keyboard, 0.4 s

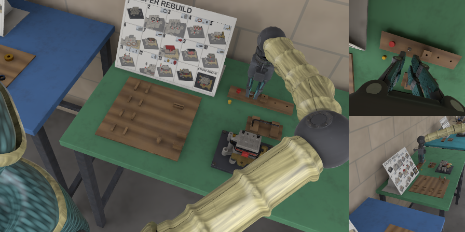R 351 898 844, 0 100 -1, 94 0 -33, 17. Base. Camera 971, 5 78 62, 100 -7 0

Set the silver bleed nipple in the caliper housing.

> d5 f4 w14
